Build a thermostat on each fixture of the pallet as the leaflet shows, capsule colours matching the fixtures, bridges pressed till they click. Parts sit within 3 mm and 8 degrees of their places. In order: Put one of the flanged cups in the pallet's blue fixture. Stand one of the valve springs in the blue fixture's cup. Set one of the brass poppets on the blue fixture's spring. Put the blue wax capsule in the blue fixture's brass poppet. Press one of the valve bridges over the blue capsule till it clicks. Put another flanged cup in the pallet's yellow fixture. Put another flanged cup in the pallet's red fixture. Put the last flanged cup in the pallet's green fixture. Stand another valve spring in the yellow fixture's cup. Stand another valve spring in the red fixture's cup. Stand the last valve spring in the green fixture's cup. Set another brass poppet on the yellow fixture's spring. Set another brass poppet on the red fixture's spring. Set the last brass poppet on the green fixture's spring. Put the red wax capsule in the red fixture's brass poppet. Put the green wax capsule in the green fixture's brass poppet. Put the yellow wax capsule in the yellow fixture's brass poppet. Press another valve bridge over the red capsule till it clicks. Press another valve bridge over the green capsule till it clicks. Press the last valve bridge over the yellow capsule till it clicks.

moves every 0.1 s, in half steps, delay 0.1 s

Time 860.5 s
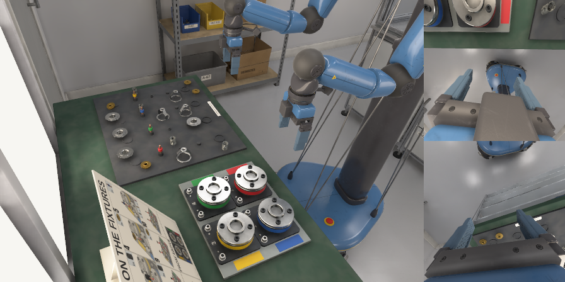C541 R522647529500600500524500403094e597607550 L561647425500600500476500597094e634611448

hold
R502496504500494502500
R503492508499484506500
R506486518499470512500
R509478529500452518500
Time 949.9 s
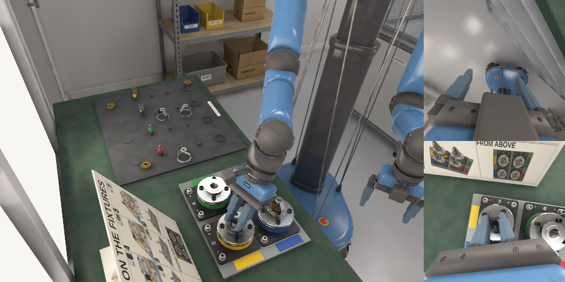C541 R517656358469590471432500573030e552604453 L616665375500600500413500550094e650630444

hold
R500492502
R500478502
R493466513500502500500
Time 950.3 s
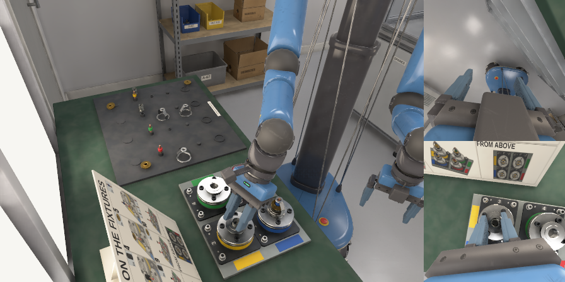C541 R517655358469590471432500573030e552604453 L616665375500600500413500550094e650630444

R481462530500506500500
R465472556500510500500
R450488583500514500500
R440500601500516500500
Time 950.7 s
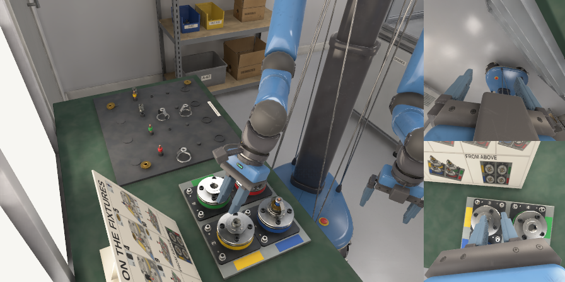C541 R511648367467590473436500577030e551608457 L616666375500600500413500550094e650630444

R436506607502518500500
R435506609502518500500
R435506609500518500500
R435506609500520500500
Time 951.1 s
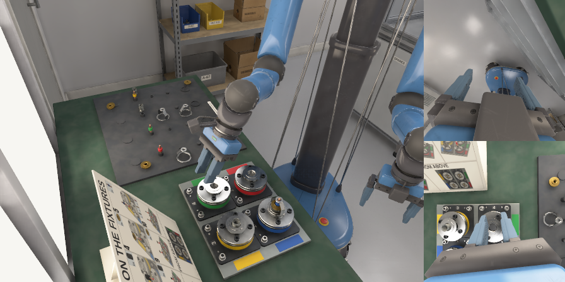C541 R497649391464591477447500585030e548619472 L616665375500600500413500550094e650630444

R435504609502520500500
R435504611502520500500
R435506611502520502500
R435506609500518502500
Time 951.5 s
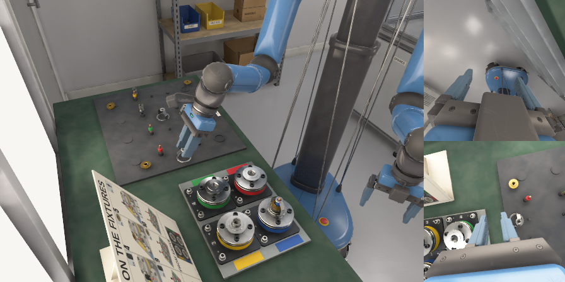C541 R482650415462591483460500592030e546625486 L616665375500600500413500550094e650630444

R435504609500518500500
R437504609502518500500
R437504609502520500500
R435504609500520500500
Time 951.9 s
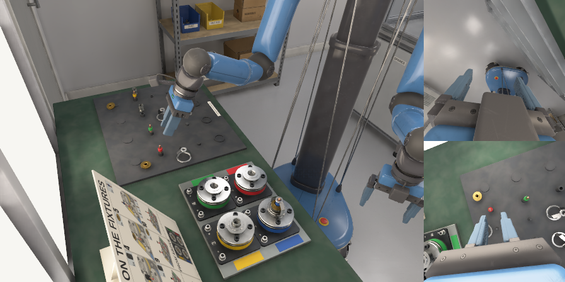C541 R468651439460591488473500596030e545628496 L616665375500600500413500550094e650630444

R436504607500518502500
R436504607502518502500
R435504609502518500500
R435504609500520500500
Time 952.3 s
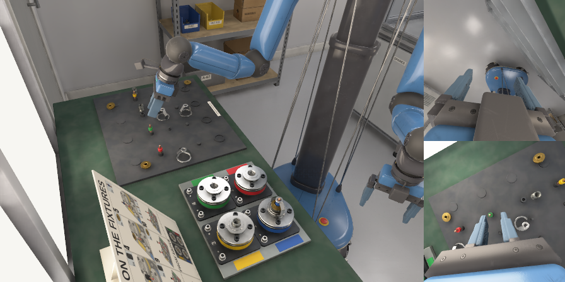C541 R453652463458591494487500599030e543629503 L616665375500600500413500550094e650630444

R436504605500520502500
R443508594502516502500
R455514577502512500500
R471518551500508500500
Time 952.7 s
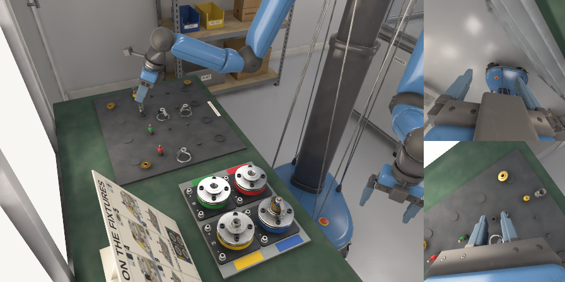C541 R440654486458591500500500600030e537627508 L616665375500600500413500550094e650630444

R486520523500504502500
R497516506
R500508500
hold
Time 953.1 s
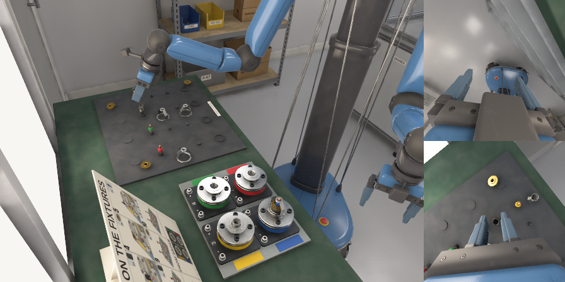C541 R437658491457591501503500600030e536627510 L616665375500600500413500550094e650630444

hold
hold
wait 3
R500508498
R500518498
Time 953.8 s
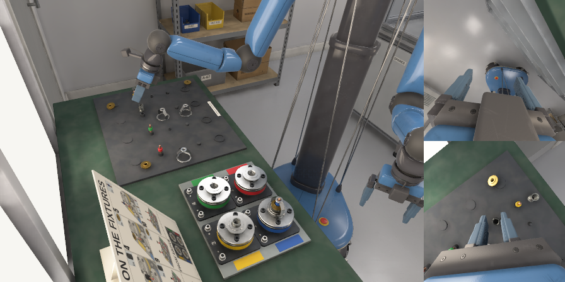C541 R437658491457590501503500600030e536627510 L616665375500600500413500550094e650630444

R500528500
R500532500500502500500
R500528500
R500520500500500500470
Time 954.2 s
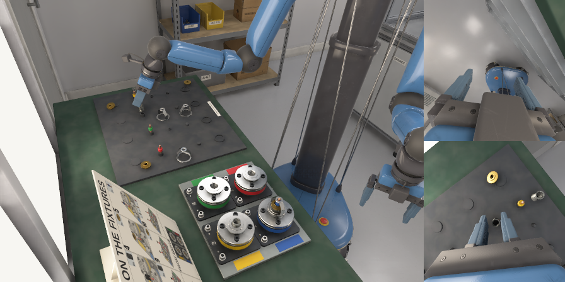C541 R437664490458591502503500600030e537628510 L616665375500600500413500550094e650630444

hold
R500502500
hold
hold
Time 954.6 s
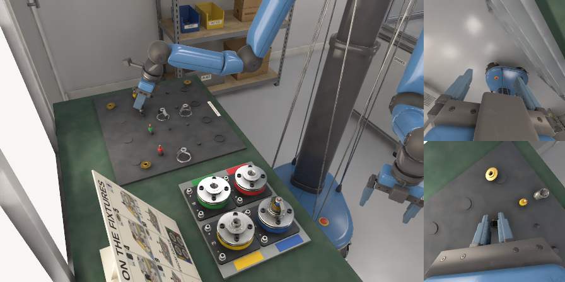C541 R437666490458591502503500600018e537628510 L616665375500600500413500550094e650630444

hold
R500498500
R500486500
R504468498
R518452482500498500500
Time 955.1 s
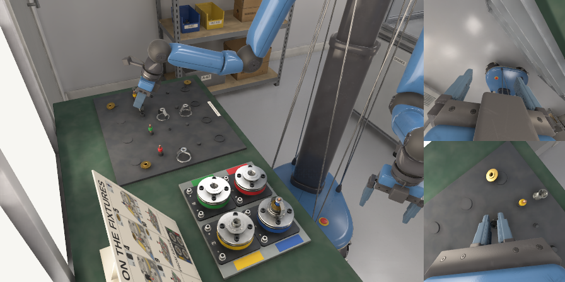C541 R437664490458591502503500600018e537628510 L616665375500600500413500550094e650630444

R537444464500496500500
R560454442500492500500
R579470422500490500500
R588482413500490500500
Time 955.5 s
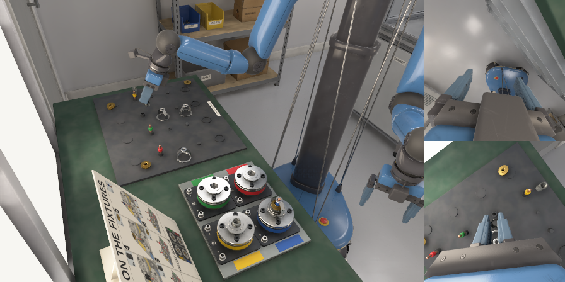C541 R447654480457590500499500600018e541629508 L616665375500600500413500550094e650630444

R590490411500490498500
R590496411500490498500
R590496411500490498500
R590496411500490498500
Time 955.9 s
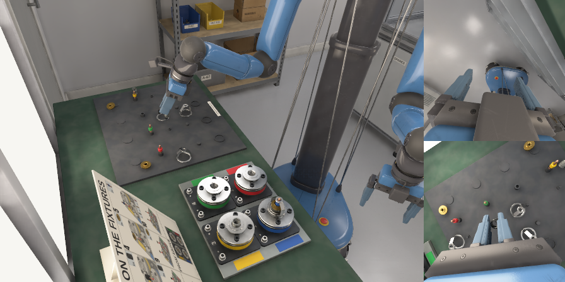C541 R467652460457590497491500600018e550631506 L616665375500600500413500550094e650630444

R590494411500490500500
R592494410500488500500
R592494410498488498500
R590494411498490498500
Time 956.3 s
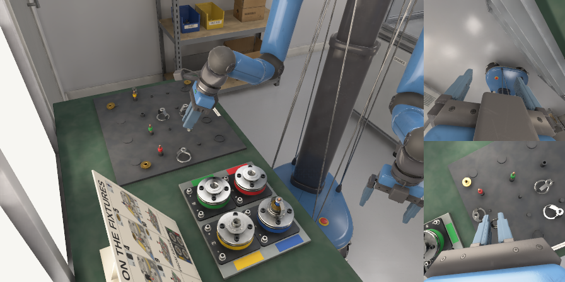C541 R487650441457590493483499599018e555631503 L616665375500600500413500550094e650630444

R590494411500490498500
R590494411500488498500
R589494409500488498500
R590496411500490500500
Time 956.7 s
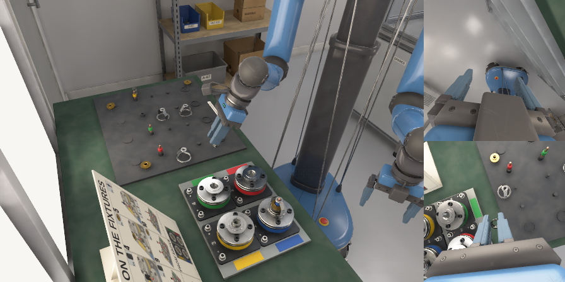C541 R507649421459590490475500597018e557630496 L616665375500600500413500550094e650630444

R588496413500490500500
R577500424500490498500
R562504439498492498500
R538508462
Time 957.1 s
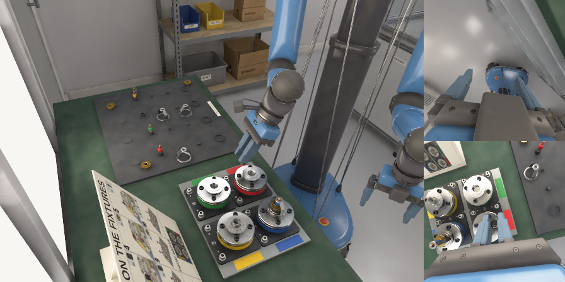C541 R525648403460591487468499595018e561626484 L616665375500600500413500550094e650630444

R518508480
R507506493500498500500
R502504498
R500502500
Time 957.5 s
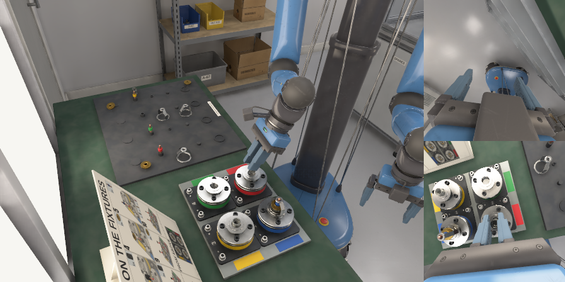C541 R529650399460590486467500594018e562625481 L616665375500600500413500550094e650630444

hold
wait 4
R500506500
R498514502
R498518502
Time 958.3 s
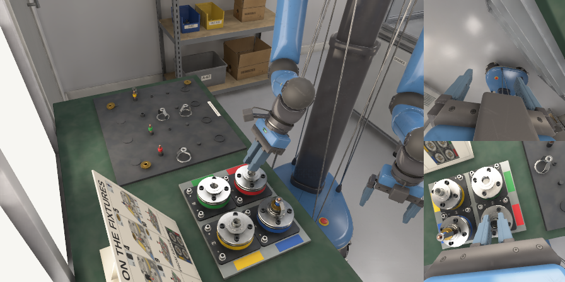C541 R529651399460590486467500594018e562625482 L616665375500600500413500550094e650630444

R500520500
R500518500
R500514500
hold
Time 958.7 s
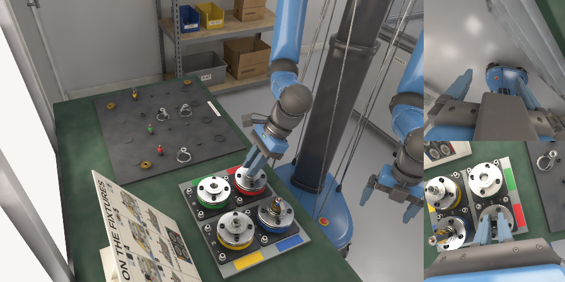C541 R529655399460590486467499594018e562626483 L616665375500600500413500550094e650630444

R500502500
hold
hold
R500500500500500500512
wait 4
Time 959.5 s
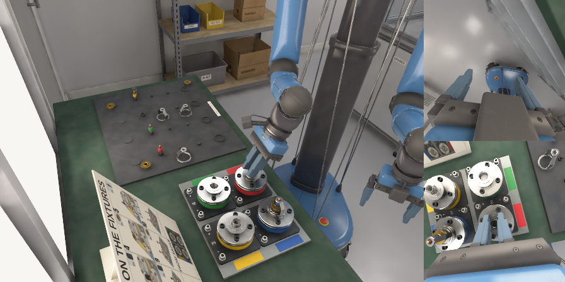C541 R529656399460590486467500594018e562626483 L616665375500600500413500550094e650630444

hold
R500492502
R500478502
R491466511500502500500
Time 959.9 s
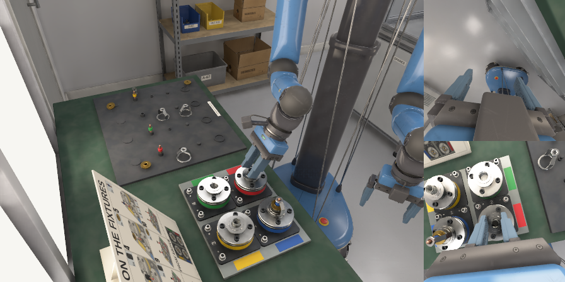C541 R529655399460590486467500594030e562626483 L616665375500600500413500550094e650630444

R477462528500504500500
R457472551500508500500
R435490575500510500500
R423502590500512500500
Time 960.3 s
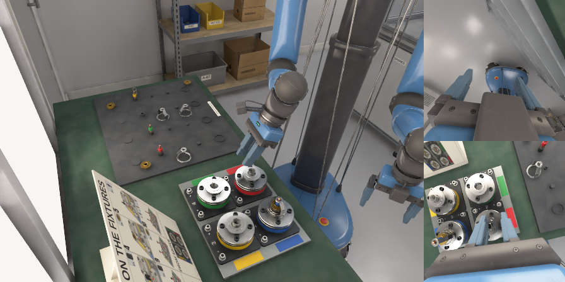C541 R524648405459590487470500595030e561627485 L616666375500600500413500550094e650630444

R419504597500514500500
R417504597500514500500
R417504597500514500500
R417504597502514502500
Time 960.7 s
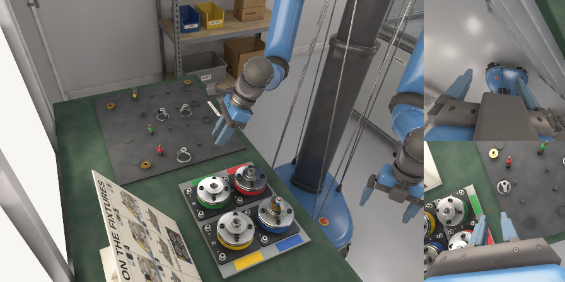C541 R506649426459591491479501598030e558630498 L616665375500600500413500550094e650630444

R417506599502514502500
R417506599500514500500
R415504597500514502500
R415504597502514502500
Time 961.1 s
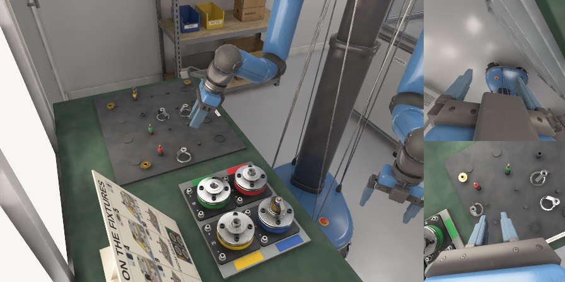C541 R487650448458591495489501599030e557632507 L616665375500600500413500550094e650630444

R415504597502516502500
R417504597500516502500
R417504597500514500500
R415506599502514500500
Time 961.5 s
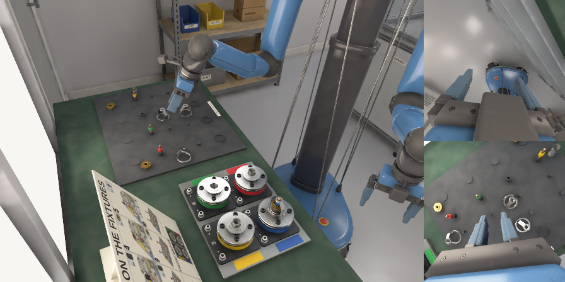C541 R469651470458591500501500600030e554632510 L616665375500600500413500550094e650630444

R415504597502514502500
R415504597500514502500
R415504597500514502500
R415504597502514502500
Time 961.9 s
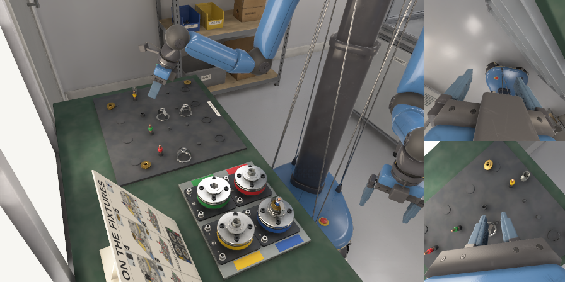C541 R450652491458591504511500599030e545630511 L616665375500600500413500550094e650630444

R415504597500514500500
R424508588500512500500
R439514570502510502500
R458518546502508502500
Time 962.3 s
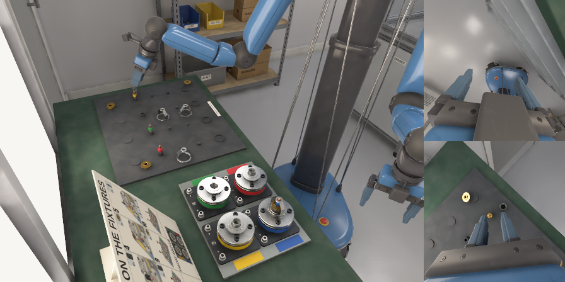C541 R432654512459591509521500598030e531626514 L616665375500600500413500550094e650630444

R480518522
R493514507
R498508500
hold
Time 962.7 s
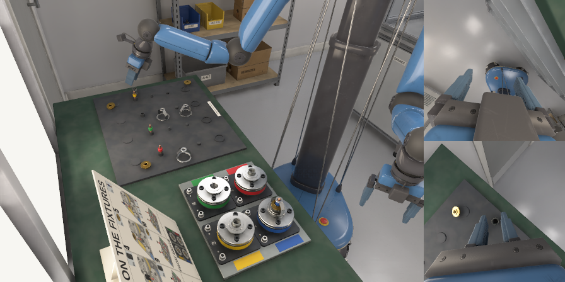C541 R426658519459591511525500597030e528624516 L616665375500600500413500550094e650630444

hold
hold
R500500500
hold
R500500500
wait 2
R500506498
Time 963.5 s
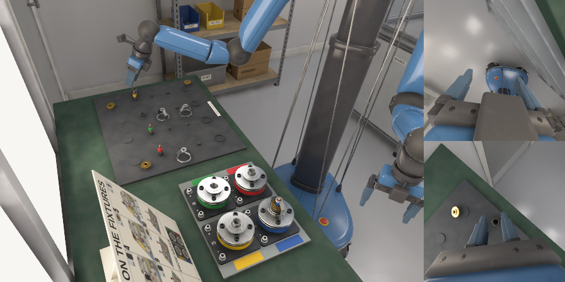C541 R426659519459591511525500597030e528624516 L616665375500600500413500550094e650630444

R502516498
R502528498
R500534500
R500530500
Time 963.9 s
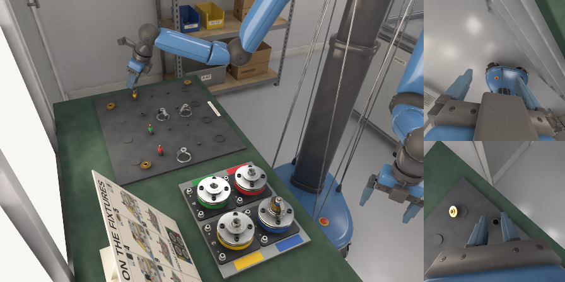C541 R426662518459591511525500597030e529625516 L616665375500600500413500550094e650630444

R500520500498500500470
R500510500
hold
hold
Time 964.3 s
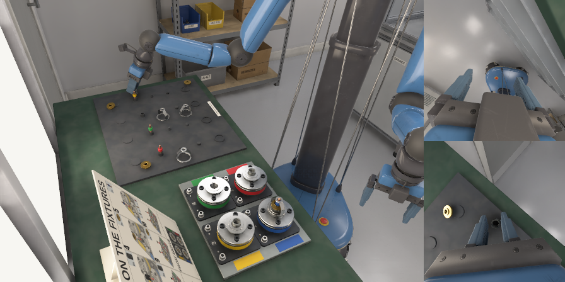C541 R426667518459591510525500597026e529625516 L616665375500600500413500550094e650630444

hold
hold
R502498500
R502486500
R500468500
